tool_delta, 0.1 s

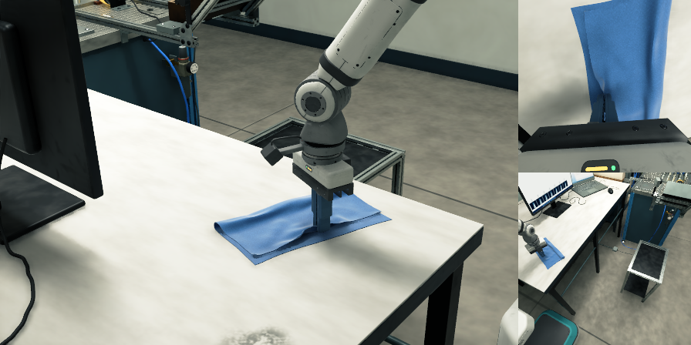R 82 600 966, 0 100 -1, -46 1 89, 2. Camera 616, -2 46 89, 100 3 0

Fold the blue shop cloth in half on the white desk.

R500500498499500500498
